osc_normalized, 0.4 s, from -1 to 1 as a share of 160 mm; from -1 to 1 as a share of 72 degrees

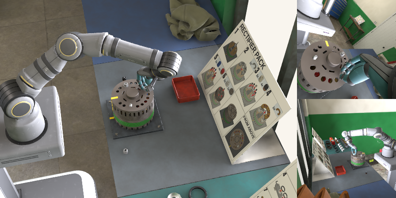R 497 7 135, 0 0 -100, -48 88 0, 5, tips 13 31 104, 20 49 105, 5 48 106. Base. Camera 315 -1001 1279, 12 64 -76, 98 -21 -2

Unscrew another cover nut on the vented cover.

[-0.002, 0.001, -0.018, 0.000, 0.000, 0.000, 0.78, -0.001, -0.079, 0.026, 0.010, 0.049, 0.012, 0.001, 0.058, 0.027, 0.000, 0.000, 0.000]
